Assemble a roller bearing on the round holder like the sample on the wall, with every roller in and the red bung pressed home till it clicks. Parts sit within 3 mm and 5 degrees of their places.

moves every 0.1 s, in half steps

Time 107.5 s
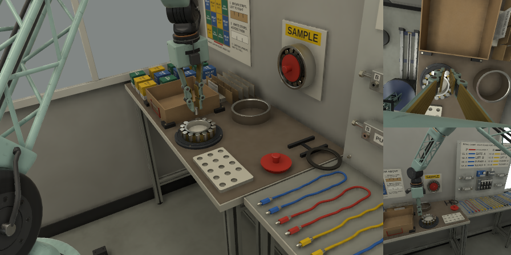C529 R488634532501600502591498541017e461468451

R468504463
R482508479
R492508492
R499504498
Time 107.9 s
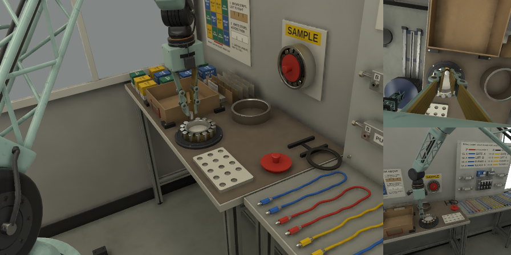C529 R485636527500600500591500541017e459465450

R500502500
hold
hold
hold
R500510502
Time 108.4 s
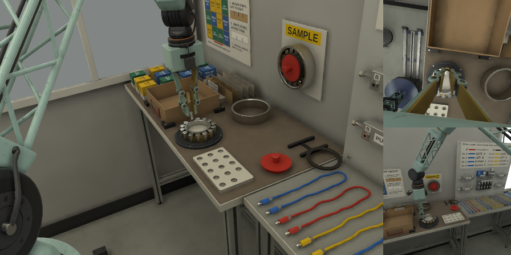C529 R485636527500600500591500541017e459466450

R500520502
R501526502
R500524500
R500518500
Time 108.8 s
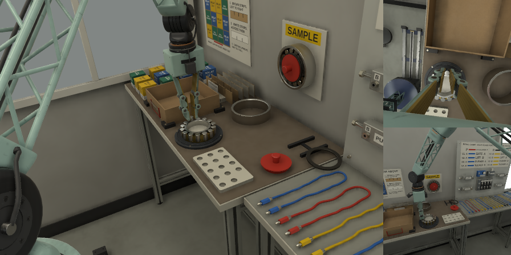C529 R485641528500600499591500541017e460469453

R500510500502500500510
hold
hold
hold
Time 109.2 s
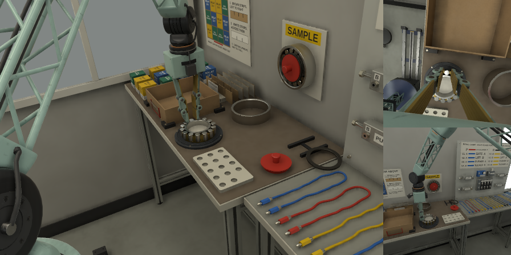C529 R485642528500600500591500541027e460469453

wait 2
R502486499
R507474496500502498504
R517472488500514498500
R529486480500526500509
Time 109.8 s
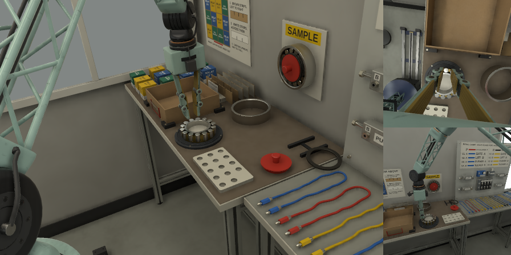C529 R486637527501600501593499537027e460466450

R540496473500534500500
R544500470500536500504
R544500470500536500500
R547504468500538498505
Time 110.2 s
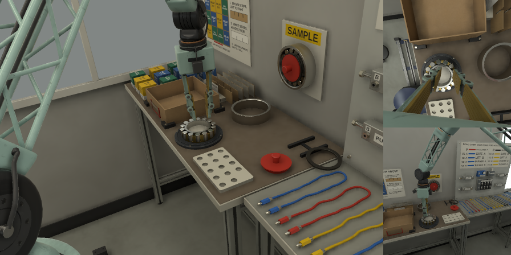C529 R496637521501600501599499512040e466465447

R545502468500538498500
R547502468500538498504
R549504469500538498500
R547504468500536498504
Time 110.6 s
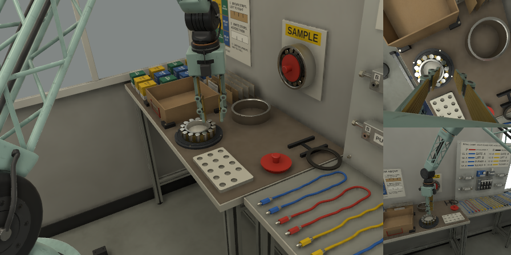C529 R504638515501600502599499486049e472463443

R545504468500536500500
R547502468500538500505
R547502468500538498500
R547502468500538498504
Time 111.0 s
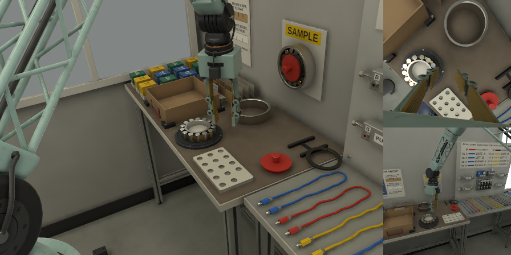C529 R516638507502600502590499456058e479463439

R547504468500536498500
R547504468500536498505
R545502468500538498500
R545502468500538498504
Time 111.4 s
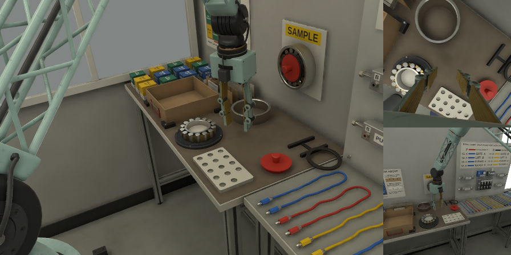C529 R526639501503600503574500433067e485463436

R547504468500538498500
R547504468500536500505
R547502468500536500500
R547502468500538498504
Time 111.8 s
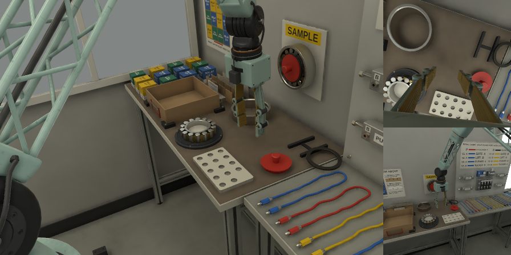C529 R536640494503600502552500415077e491463432

R547504468500538498500
R547504468500538498504
R547504468500538498500
R545502468500536498505
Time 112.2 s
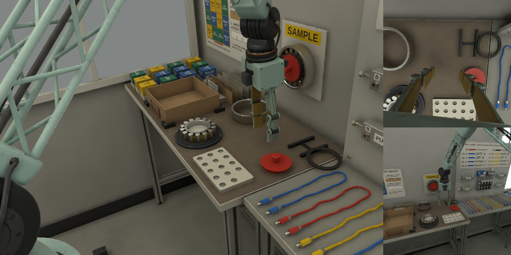C529 R546640488504600502526501403085e497463428

R545502468500536498500
R547502468500538498504
R547502468500538498500
R547504468500536498505
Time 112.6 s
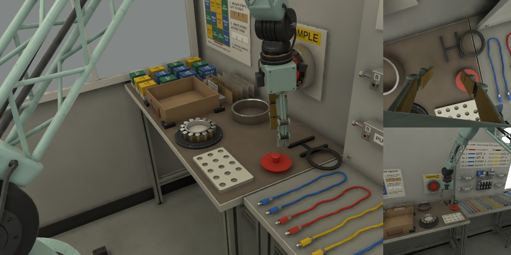C529 R556641481505600502498502400094e503464424

R547502468500536498500
R547502468500538498504
R547502468502538499500
R547504468502538499505
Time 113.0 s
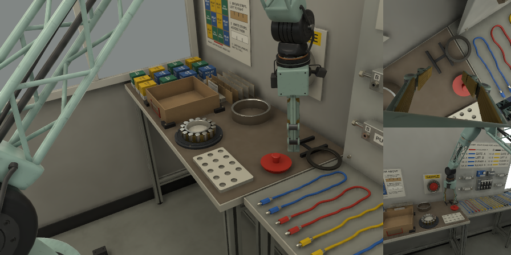C529 R566642474506600502470503405103e509466420

R547504468500536500500
R547504468500536500504
R547502468500538498500
R545504468500538498504
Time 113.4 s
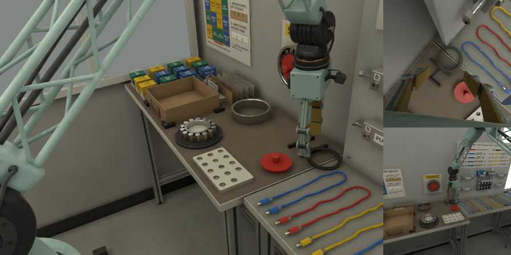C529 R576642468505600501445504417112e515468416

R542508471500536498500
R537512476500530498500
R522518485499518498500
R510522492499506498500
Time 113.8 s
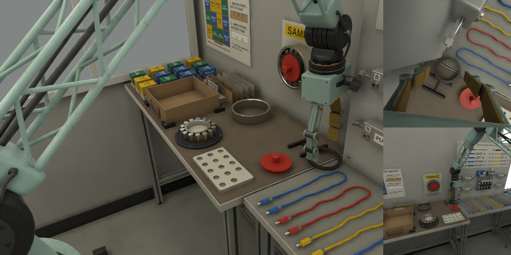C529 R584644463505600500428504430116e520471413

R502518499
R500508500
hold
R500502500
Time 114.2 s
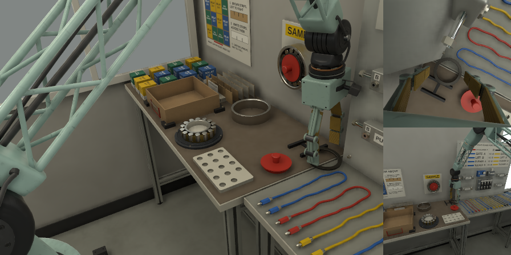C529 R584647463506600500428504431116e521472414

hold
hold
R498510500
R499518498499500498500
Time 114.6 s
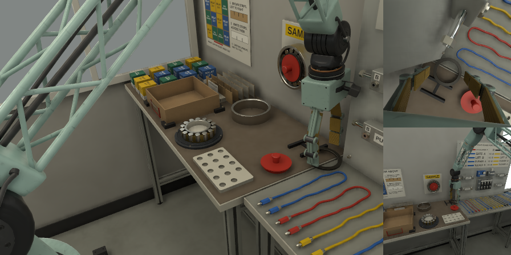C529 R584649462506600499428504431116e521473414

R500522498
R500514500
R500508500
hold
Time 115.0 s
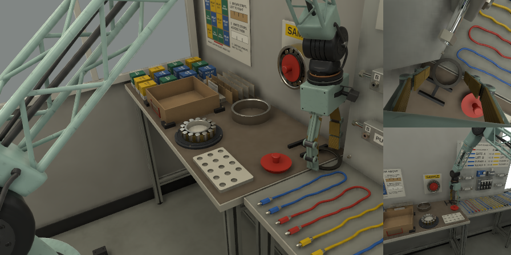C529 R584651462507600499428505431116e522474416

hold
R500500500500500500476
hold
hold
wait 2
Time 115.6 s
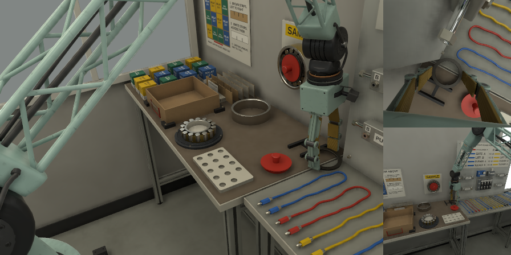C529 R584651462507600499428505431101e522475416

hold
hold
hold
R500484500
R498466501
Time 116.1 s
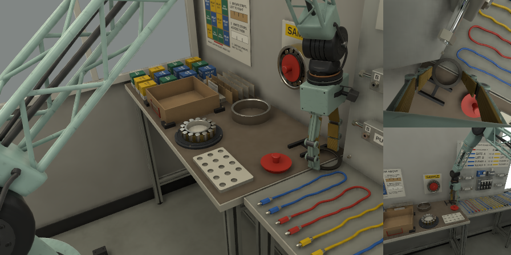C529 R584651462507600499428505431101e522474415

R488448507500498500500
R478444513500492500500
R467456519500480500500
R459472523500470500500
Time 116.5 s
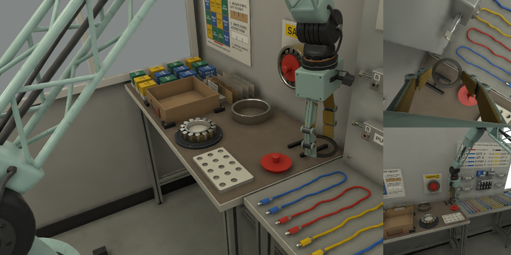C529 R580640464508600500433506426101e515466414

R450490529500464500500
R444494534500464500500
R440498535500464500500
R440500535500462500500
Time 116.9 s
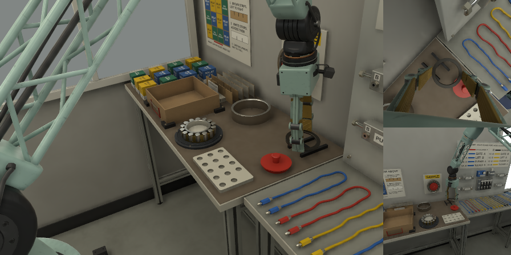C529 R568639471509600502456506411101e508462417

R438500534502462500500
R438498534502464500500
R438498534502464500500
R440498537500462500500
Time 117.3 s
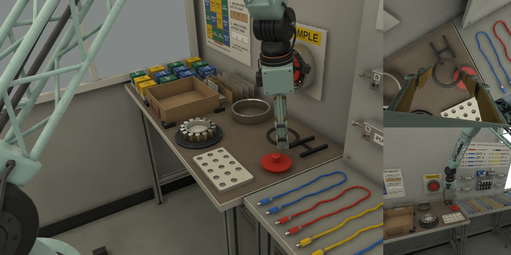C529 R555639478510599505482507402101e500460421

R438500534500462500500
R438500534500464498500
R438498534502464499500
R438498534500462498500
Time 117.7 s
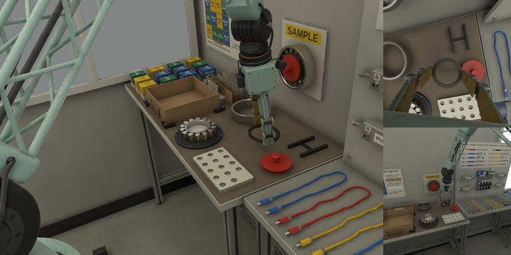C529 R543639485510599508507507400101e492458425

R440498537500462498500
R438500534500464500500
R440500535500464500500
R440498535500462498500
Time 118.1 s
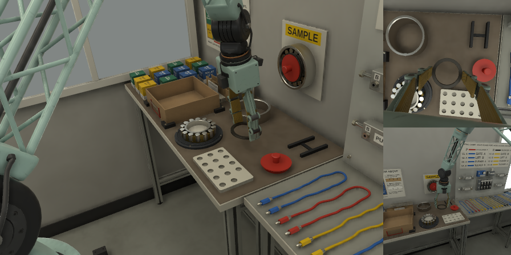C529 R528639493510599510538506408101e485457429

R438498536500462498500
R438498534500464498500
R438500534500464498500
R438500534500462498500
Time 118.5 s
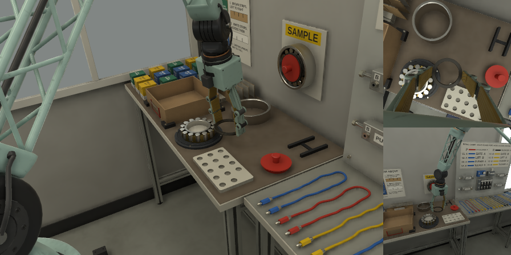C529 R515638500509599513562504422101e476456433

R438500534500462498500
R438500534500464498500
R438500536500464498500
R440500535500462498500
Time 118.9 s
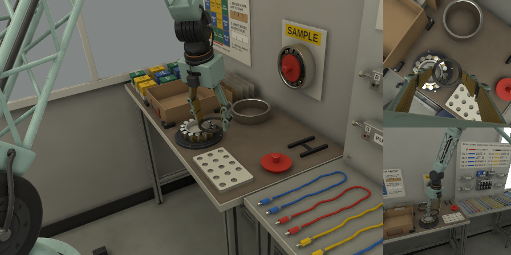C529 R502639507508599515581502442101e469456437

R442500533500462498500
R447502530500466498500
R461508523500478500500
R478514513500490500500
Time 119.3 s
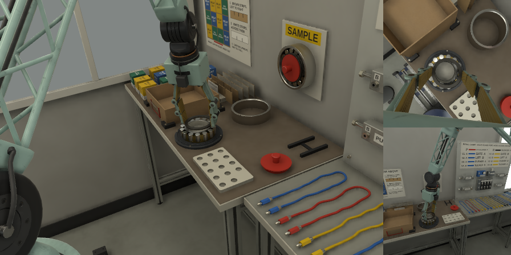C529 R491640514507598516593499463101e462457441

R491512504501496502500
hold
R500500498
hold
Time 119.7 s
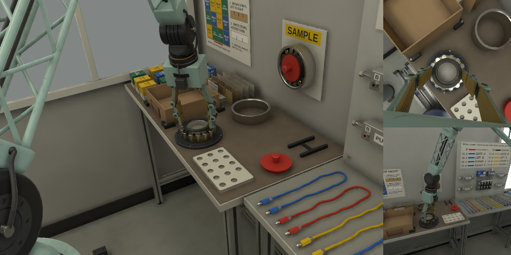C529 R490641514506598517593500464101e462458442

hold
hold
R502500500
R502502500
R502504500
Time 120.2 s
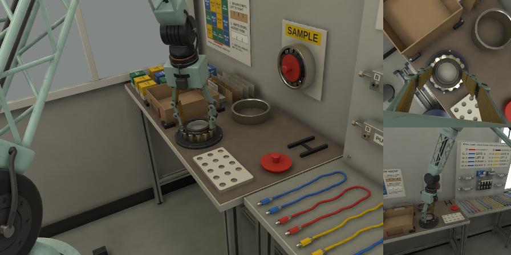C529 R490642514506598516593500464101e463458442

R500504500
hold
hold
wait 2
R500500500500500500513
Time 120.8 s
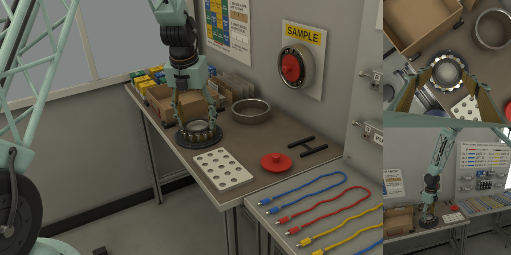C529 R490642514506598516593500464101e463458442

hold
hold
hold
hold
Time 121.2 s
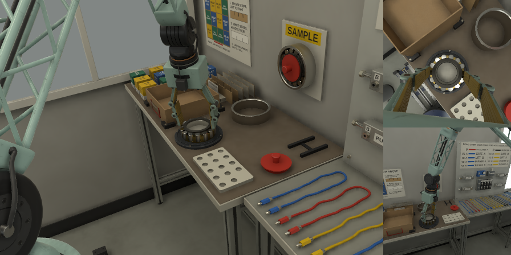C529 R490642514506598516593500464114e463458442

hold
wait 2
R502484499
R512470501498496500510
R545474519494488499500
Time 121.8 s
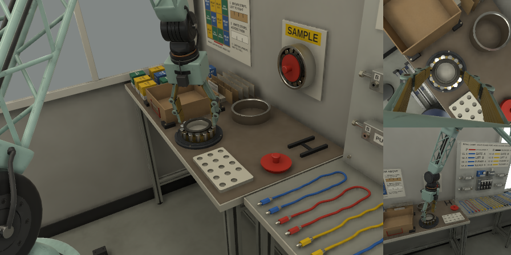C529 R491639514506598516594500465114e463457441

R578494542490482500519
R598508555489478502500
R602506556490478500515
R603506558492478500500
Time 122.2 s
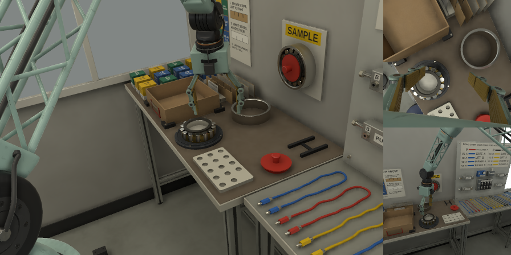C529 R512638526503600508598498482142e473466445

R601508558492476500509
R602508556494476501500
R599510557494478499508
R592512551496480499500
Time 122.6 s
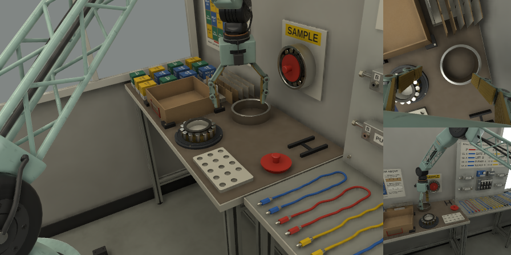C529 R530639537500600502600500498158e486483452

R580512544498482500500
R553516529500488498500
R527522517
R509518506
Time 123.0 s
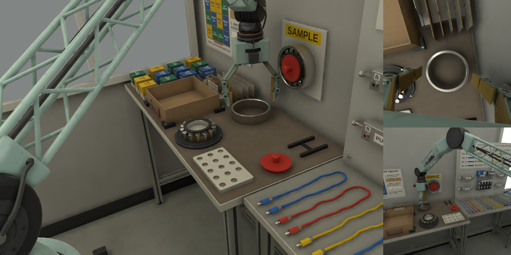C529 R542643544499600499600501507158e493497457

R503508503
R500504500
hold
hold
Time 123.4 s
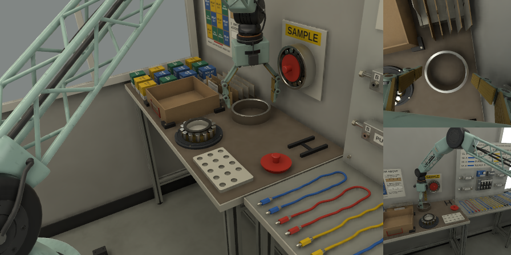C529 R542644544500600500600500507158e493496457

hold
R498508500
R498518500
R498532501
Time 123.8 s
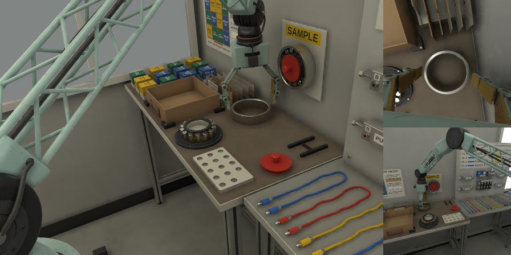C529 R542646544500600500600500507158e493497457

R498536500
R500532500
R500518500
R500508500
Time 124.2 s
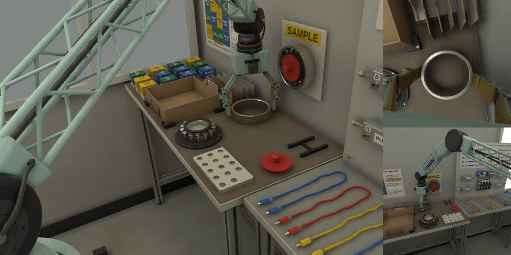C529 R542652544500600500600500507158e494501459

hold
hold
R500500500500500500482
hold
hold
